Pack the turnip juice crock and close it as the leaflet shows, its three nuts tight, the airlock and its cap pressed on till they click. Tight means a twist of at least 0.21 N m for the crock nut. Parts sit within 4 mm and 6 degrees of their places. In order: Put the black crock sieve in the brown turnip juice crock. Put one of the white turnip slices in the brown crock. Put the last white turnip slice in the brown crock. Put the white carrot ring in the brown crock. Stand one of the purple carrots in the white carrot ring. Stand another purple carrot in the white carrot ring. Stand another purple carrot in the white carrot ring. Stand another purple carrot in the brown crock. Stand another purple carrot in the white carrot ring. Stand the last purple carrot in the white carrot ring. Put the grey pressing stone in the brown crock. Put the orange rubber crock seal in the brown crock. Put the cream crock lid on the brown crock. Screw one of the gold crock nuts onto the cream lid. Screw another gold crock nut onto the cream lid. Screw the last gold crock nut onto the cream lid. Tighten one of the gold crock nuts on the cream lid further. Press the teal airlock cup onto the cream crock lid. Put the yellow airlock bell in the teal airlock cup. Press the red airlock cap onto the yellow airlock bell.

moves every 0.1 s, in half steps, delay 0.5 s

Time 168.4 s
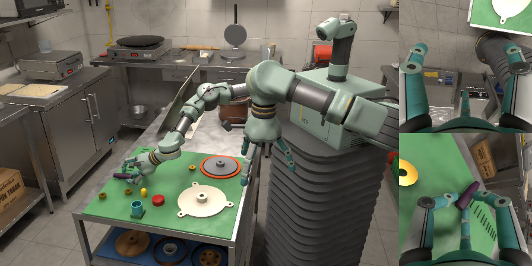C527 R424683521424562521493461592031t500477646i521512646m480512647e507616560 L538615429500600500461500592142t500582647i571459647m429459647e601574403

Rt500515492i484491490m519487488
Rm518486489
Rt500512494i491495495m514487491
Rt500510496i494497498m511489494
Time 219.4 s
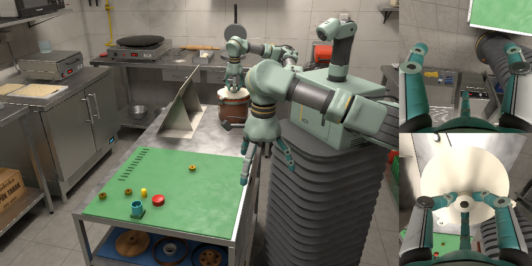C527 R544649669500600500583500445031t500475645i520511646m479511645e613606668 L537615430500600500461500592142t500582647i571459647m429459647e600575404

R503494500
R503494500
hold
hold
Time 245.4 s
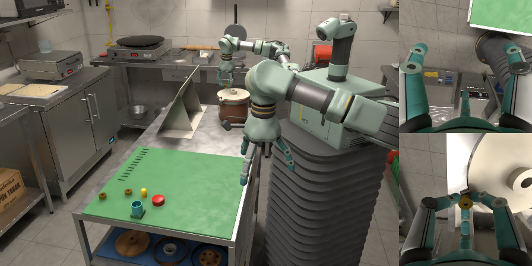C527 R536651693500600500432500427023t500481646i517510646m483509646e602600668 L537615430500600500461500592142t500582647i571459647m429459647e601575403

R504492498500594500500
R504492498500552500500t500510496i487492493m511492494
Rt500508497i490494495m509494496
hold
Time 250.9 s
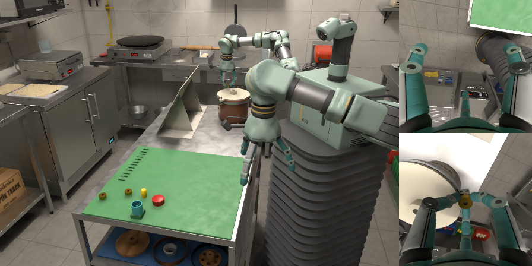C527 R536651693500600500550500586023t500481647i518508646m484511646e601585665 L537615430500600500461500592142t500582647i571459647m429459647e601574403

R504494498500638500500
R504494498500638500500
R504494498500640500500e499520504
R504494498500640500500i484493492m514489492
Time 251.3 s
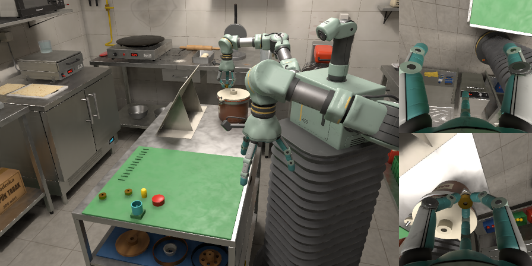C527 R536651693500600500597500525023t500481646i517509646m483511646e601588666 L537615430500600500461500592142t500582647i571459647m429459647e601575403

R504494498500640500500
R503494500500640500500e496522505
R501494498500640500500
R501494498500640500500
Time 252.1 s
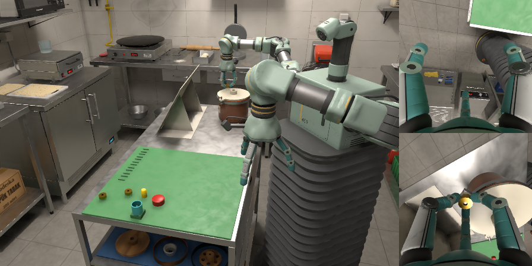C527 R536651694500600500524500403023t500481646i517510646m483510646e602594667 L537615430500600500461500592142t500582647i571459647m429459647e601575403

R501494498500640500500
R501494498500640500500
R501494498500640500500e493530502
R503494500499640502500
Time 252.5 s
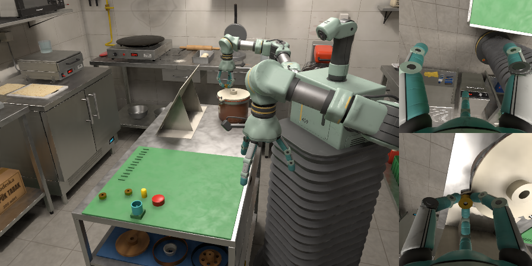C527 R536651693499600500448500414023t500481646i517510646m483511646e602598668 L537615430500600500461500592142t500582647i571459647m429459647e601574403

R501494498499638502500
R503494500500616500500
R503494500500574500500
hold
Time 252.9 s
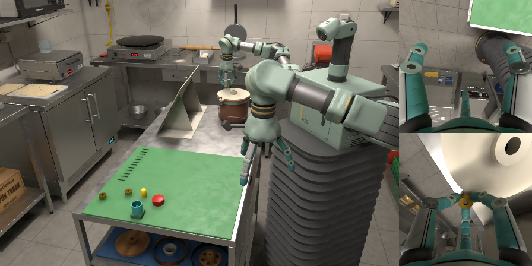C527 R536651693500600500403500476023t500481646i517510646m483510646e602602669 L537615430500600500461500592142t500582647i571459647m429459647e601575403

hold
hold
hold
R503494500500494500500t500510496i487495494m510491494
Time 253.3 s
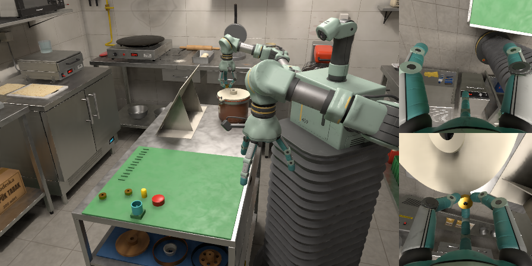C527 R536651693499600500412500547023t500481646i517509646m483510646e601607669 L537615430500600500461500592142t500582647i571459647m429459647e601574403

R503494500500482500500t500503498i496498498m503497498
R503494500500442500500t500499500i501500500m499500500e494492501
R503496500500402500500t500498500i502501500m498501500
R503496500500372500500t500498500i503501500m498502500
R503498500500358500500t500497500i503502500m497503500
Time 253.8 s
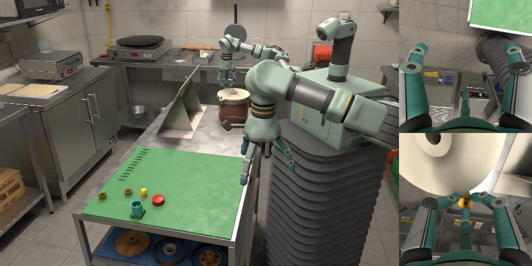C527 R536651693499600500416500555023t500481646i517509646m483510646e601608669 L537615430500600500461500592142t500582647i571459647m429459647e601575403

R504498498500354500500t500493500i507504500m494504500e503472497
R503498497502354501500t500493500
R501496498502354501500i504503500m496502500
R501496498502354501500
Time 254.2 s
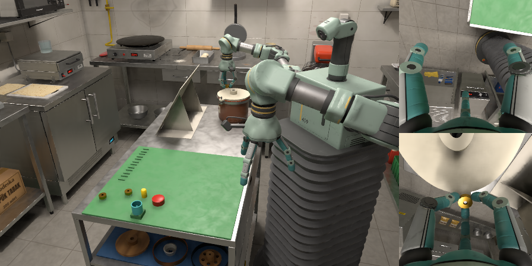C527 R536650693500600500403500523028t500478647i519511647m481511646e601606669 L537615430500600500461500592142t500582647i571459647m429459647e601574403

R503496500500354500500e495470496
R503498500500360500500t500505500i496498500m503498500
R503498500500394500500t500513500i489494500m510494500
R503496500500434500500t500513500i489494500
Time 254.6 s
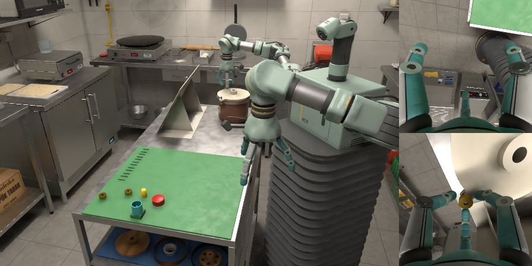C527 R536651694500600500417500445042t500471647i525514647m476514646e601601669 L537615430500600500461500592142t500582647i571459647m429459647e600574403

R504496498500470500500i490494500m510494500
Rt500501499i499499499m502499500
Rt500506497i493495496m506497497
Rt500511494i488491492m512494493
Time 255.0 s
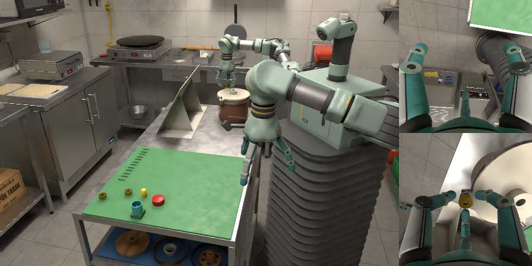C527 R536651694500600500483500402039t500473647i524514647m476514646e601596668 L537615430500600500461500592142t500582647i571459647m429459647e600574403

hold
Ri488492494
R503496500502522501500t500510496e499508502
R503496500502562501500
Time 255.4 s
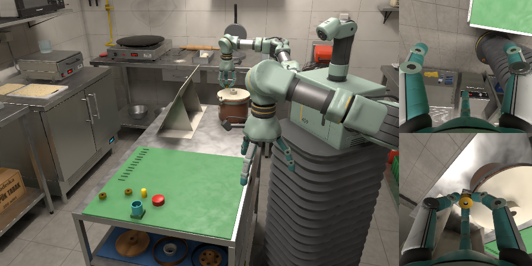C527 R536650694500600500503500400026t500480647i518511648m482510648e601594667 L537615430500600500461500592142t500582647i571459647m429459647e600574403

R503496500500602500500e493524505
R504496498500624500500
R504496498500632500500
R503496497500634500500t500511496i485492493m512492494e497528503
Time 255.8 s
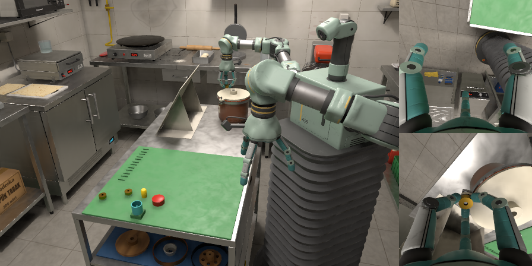C527 R536651694500600500502500400023t500481646i517510647m482510646e602594667 L537615430500600500461500592142t500582647i571459647m429459647e600574403

R503496497500634500500t500512495i484491492m513490493
R503494497500634500500t500514494i482491491m515489492
R503494497500634500500
R503494497500634500500e493528502
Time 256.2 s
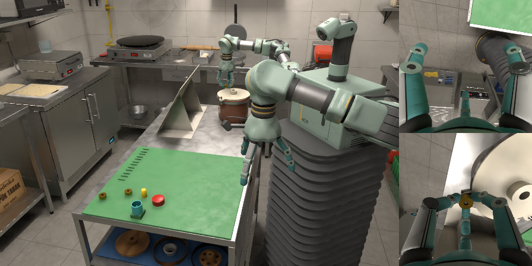C527 R536651694500600500451500413023t500481646i518510647m483511646e602597668 L537615430500600500461500592142t500582647i571459647m429459647e601574403

R503494497502634501500m515490491
R503494497502634501500t500512495i485492493m513491493
R501494498500612500500t500510496i487493494m511492494
R501494498499572502500i488493494
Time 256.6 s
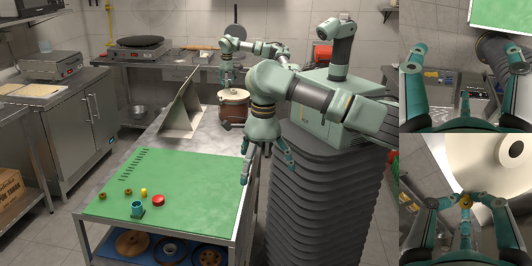C527 R536651693500600500404500471023t500482647i517510647m483510646e601602669 L537615430500600500461500592142t500582647i571459647m429459647e601574403

hold
Rm510493494
Rt500512495i486493493m512492494
Rt500511495i487494494m510493494
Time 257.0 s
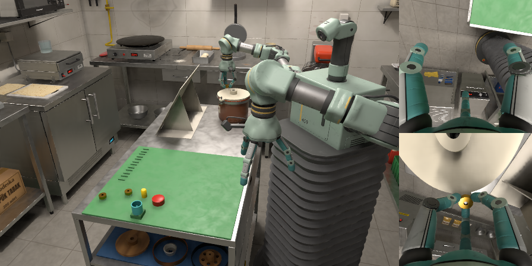C527 R536651693500600500410500544023t500481647i517510647m483510646e601606669 L537615430500600500461500592142t500582647i571459647m429459647e601575403

Rt500508497i490495496m508495496
Rt500503499i497498499m503498499
R503494497t500499500i501500500m499500500
Rt500498500i502501500m498501500
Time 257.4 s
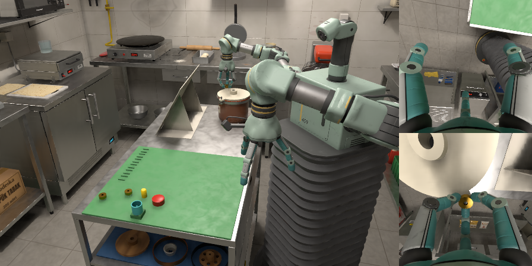C527 R536651693500600500422500563023t500481647i517510647m483510646e600608669 L537615430500600500461500592142t500582647i571459647m429459647e601575404

Rt500497500i503502500m498502500
Rt500496500i504502500m497502500
Rt500491499i507504499m492505499
Rm494504499
Rm497502500
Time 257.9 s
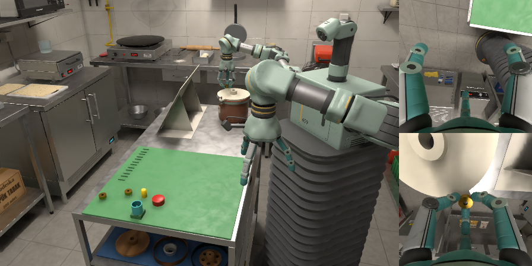C527 R536650693500600500422500563026t500479648i518510647m481511647e600608669 L537615430500600500461500592142t500582647i571459647m429459647e600575404

Rt500499500
hold
R503496500
R504490498t500498500i502501500m498501500
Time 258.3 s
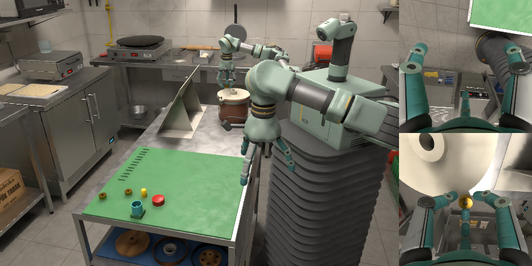C527 R536650693500600500422500563039t500473647i523513647m476514646e600608669 L537615430500600500461500592142t500582647i571459647m429459647e601575404

R502470491500498500500e492490501
R499450479500490500500
R491448441500454500500
R483462401500416500500
R477480370500386500500
R475492358500372500500e487494500
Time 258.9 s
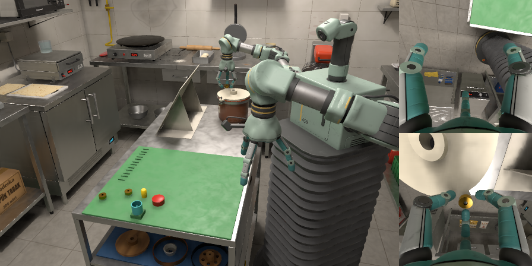C527 R536650693500600500422500563045t500470647i526515646m474515647e600607669 L537615430500600500461500592142t500582647i571459647m429459647e600575404

R474496355500368500500
R473498353500368500500
R470498354500368500500
R466500353498370499500
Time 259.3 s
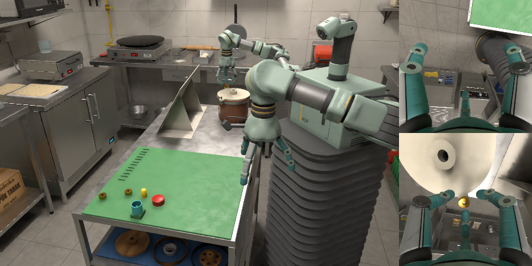C527 R535643686500600500411500546048t500468647i528516646m472516647e600604669 L537615430500600500461500592142t500582647i571459647m429459647e600574403

R460498356498370499500e413500496
R456498361498370499500e397504490
R454498361498368499500e383512484
R451496361498368499500e368518475
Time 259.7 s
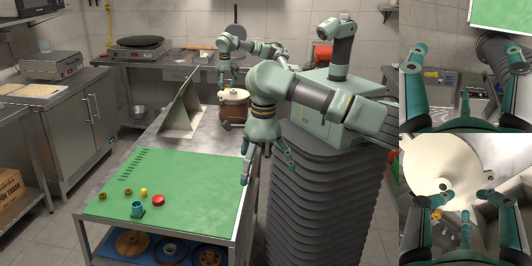C527 R530642662500600501403500475048t500468647i528516646m472516647e598602669 L537615430500600500461500592142t500582647i571459647m429459647e600574403

R445496362498368499500e353532462
R437496365500370500500e340550446
R429498369499370502500
R421498373497368500500
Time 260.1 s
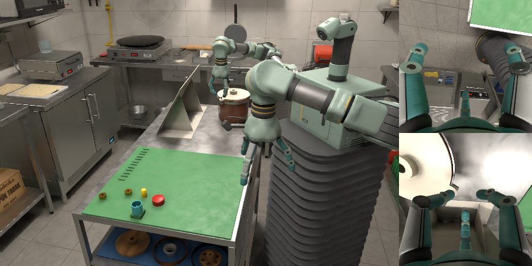C527 R524643639500600501446501416048t500468647i528516646m472516647e585601668 L537615430500600500461500592142t500582647i571459647m429459647e600574403

R413500376497368500500e355528409 Le496502502
R406500381500368500500e373494406 Le496500502
R398498391502368501500e391466406 Le496500502
R392496398500368503500e403460404
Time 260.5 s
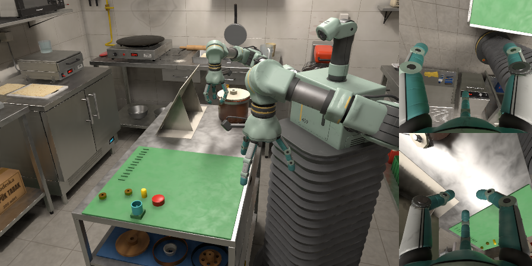C527 R515643616501600501518501402048t500468647i528516646m472516647e563605662 L537615430500600500461500592142t500582647i571459647m429459647e600574403

R385494410499368502500
R378496418499368502500
R375500426499368502500
R372506429499368502500
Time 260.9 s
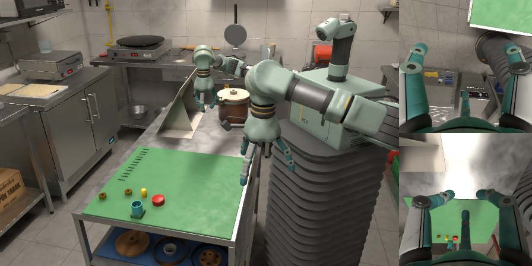C527 R501643596501600500580499440048t500468647i528516646m472516647e539612648 L537615430500600500461500592142t500582647i571459647m429459647e601574403

R372514432499368502500
R374526433499368502500
R381544436499368502500
R392562442499370502500
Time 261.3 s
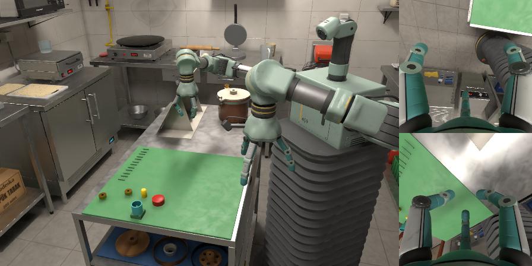C527 R482643579501600501599499511048t500468647i528516646m472516647e524605632 L538615430500600500461500592142t500582647i571459647m429459647e601574403

R415584456499374502500
R439598470497382503500
R466592488497406503500
R485572496499432502500
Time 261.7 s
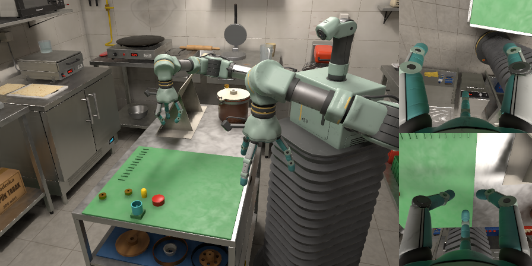C527 R461645567501600501565499576048t500468647i528516646m472516647e513599613 L537615429500600500461500592142t500582647i571459647m429459647e601574403

R497542500499460502500
hold
hold
hold
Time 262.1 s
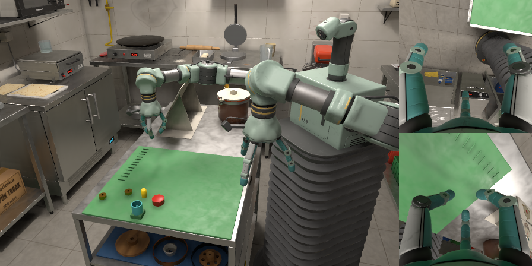C527 R445657558501600501499499600048t500468647i528516646m472516647e507602592 L537615429500600500461500592142t500582647i571459647m429459647e601574403

R504498501
hold
hold
hold
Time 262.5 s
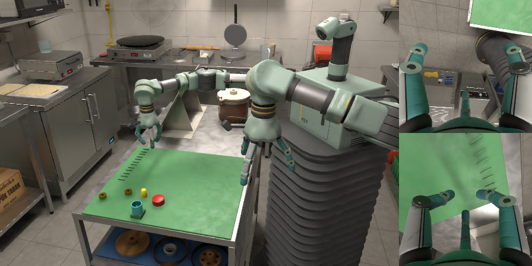C527 R443666558501600501468500595048t500468647i528516646m472516647e506607590 L538615430500600500461500592142t500582647i571459647m429459647e601574403

R505498504
hold
hold
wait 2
B502502500
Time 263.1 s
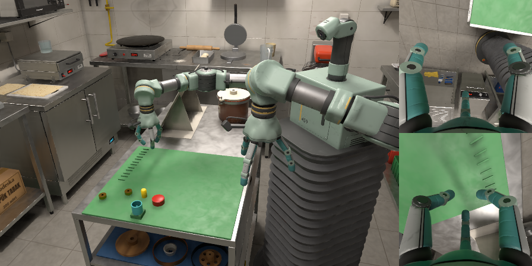C527 R443667558500600500468500595048t500468647i528516646m472516647e506607590 L537615429500600500461500592142t500582647i571459647m429459647e601574403

R506498499 B507510500
B515520500
B523531500
B530539500
B535547500
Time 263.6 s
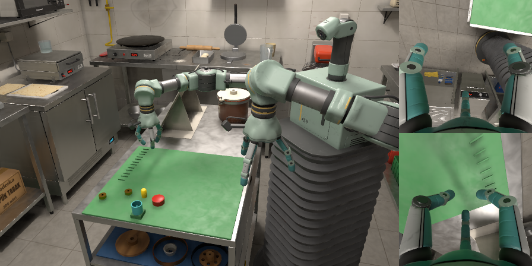C527 R443667558500600500468500595048t500468647i528516646m472516647e506607590 L537615429500600500461500592142t500582647i571459647m429459647e601574403

B538551500
B539553499
B539552499
B537549500
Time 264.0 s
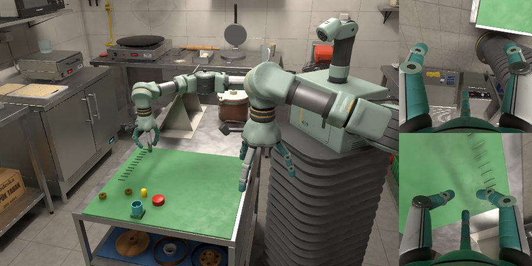C527 R441667548500600500468500595048t500468647i528516646m472516647e504607581 L535615419500600500461500592142t500582647i571459647m429459647e599574394

R505496504 B533544500
B527537500
B521527500
B513517500
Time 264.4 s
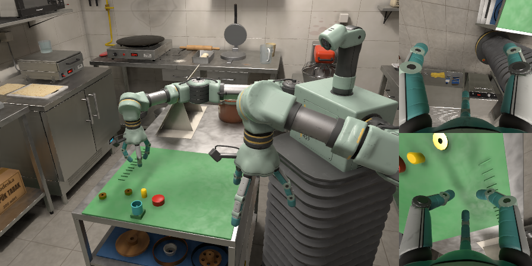C527 R434667521500600500468500595048t500468647i528516646m472516647e498607557 L528616392500600500461500592142t500582647i571459647m429459647e593574370

hold
hold
hold
hold
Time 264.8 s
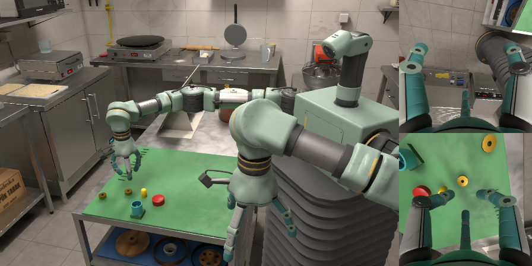C527 R429667500500600501468499595048t500468647i528516646m472516647e493607535 L523616371500600501461499592142t500582647i571459647m429459647e587574347

hold
hold
hold
hold
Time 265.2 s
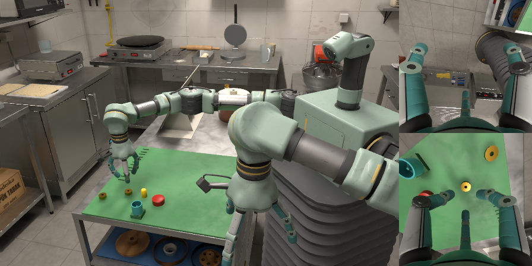C527 R428667498500600500468500595048t500468647i528516646m472516647e492607531 L522615369500600500461500592142t500582647i571459647m429459647e586574342

hold
hold
hold
hold
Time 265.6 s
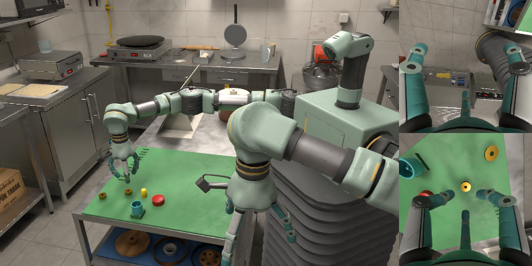C527 R428667497500600500468500595048t500468647i528516646m472516647e491607529 L522616368500600500461500592142t500582647i571459647m429459647e585574342

R503522497
R501548496
R501574496
R501584496
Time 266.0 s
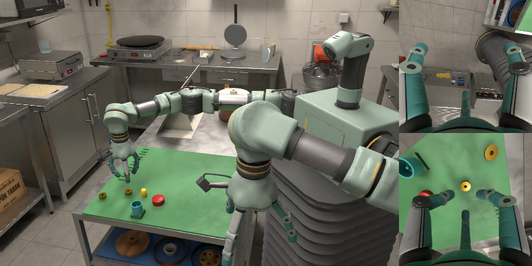C527 R428667498500600500468500595048t500468647i528516646m472516647e492607530 L522615369500600500461500592142t500582647i571459647m429459647e586574342

R501574498
R503556500
R504530501
hold
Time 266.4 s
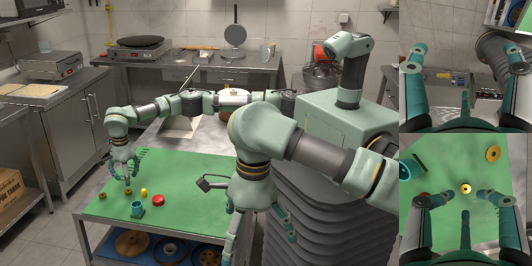C527 R428671497500600500468500595048t500468647i528516646m472516647e491609529 L522615369500600500461500592142t500582647i571459647m429459647e585574342

hold
R504498501t500504500i497498500m504498500
Rt500512500i490495500m511494500
Rt500512500i490495500m511494500
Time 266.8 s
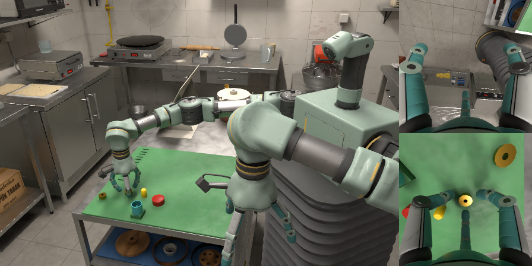C527 R427683497501600500468500595048t500468647i528516646m472516647e491616527 L522615369500600500461500592142t500582647i571459647m429459647e586574342

Rt500512500i490494500m511493500
R504498501t500505500i491495500m505497500
Rt500502499i498499499m503498498
Rt500507496i492495495m510494494
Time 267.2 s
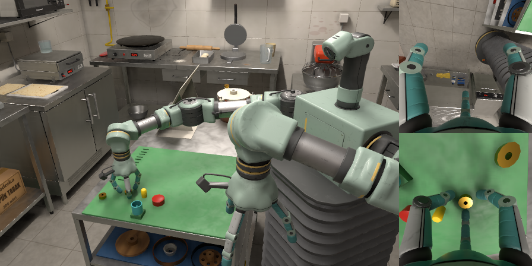C527 R428684497500600500468500595044t500470647i527515646m474515647e491617527 L522615369500600500461500592142t500582647i571459647m429459647e586574342

Rt500512494i486492492m515491491
Rt500510496i489494494m512493494
Rt500509496
hold
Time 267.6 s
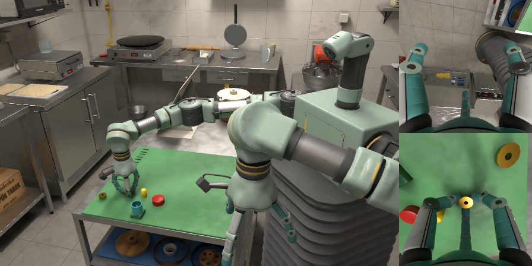C527 R428684497500600500468500595025t500480648i518511648m482511648e491617527 L522615369500600500461500592142t500582647i571459647m429459647e586574342

hold
R507472501
R509444505
R520410519499504502500
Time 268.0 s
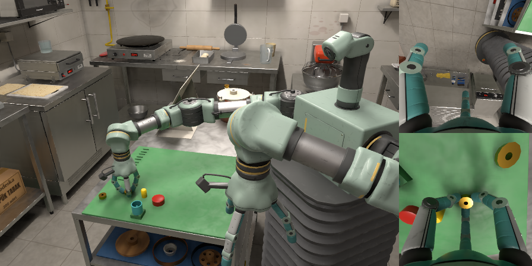C527 R428685497500600500468500595023t500481647i518510646m483510646e491618527 L522615369500600500461500592142t500582647i571459647m429459647e586574342

R534392538499508502500
R553392562500512500500
R569402580500514500500t500510495i488492494m513493493
R579422596501516498500t500512495i487492493m515492493
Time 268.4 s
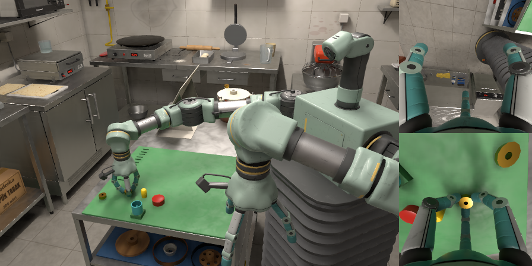C527 R428683497500600500468500595023t500481646i518510646m483510646e491617527 L522615369500600500461500592142t500582647i571459647m429459647e586574342

R584436603500516500500t500513494i485491492m516491491
R586452607498516499500
R589462609498516499500t500512494
R592472612500516497500
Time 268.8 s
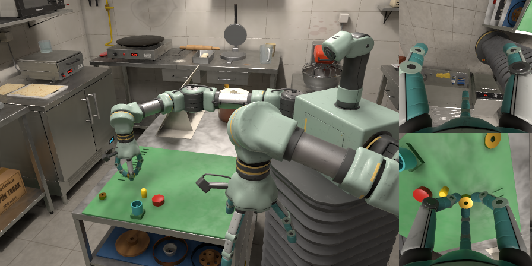C527 R433667503499600500472500596023t500481646i518510646m483510646e493608538 L522615369500600500461500592142t500582647i571459647m429459647e586574342

R592480612501516498500
R592482612501516498500
R589484612501516498500
R588482614501516498500
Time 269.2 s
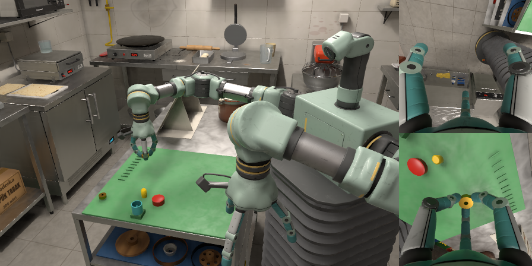C527 R446657520499600500481500598023t500482646i518510646m483510646e502602560 L522615369500600500461500592142t500582647i571459647m429459647e586574342

R588482614500516500500
R587480615500516500500
R585480614500516500500
R583482617501516498500
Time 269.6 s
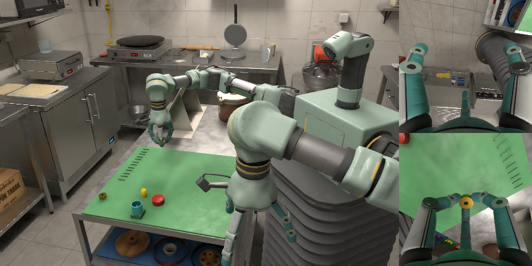C527 R460654539499600500490500600023t500482646i518510646m483510646e515603579 L522615369500600500461500592142t500582647i571459647m429459647e585574342

R578482619501516498500
R579484622501516498500
R577482620498516499500
R577480620500516500500e588502528 Le496500502
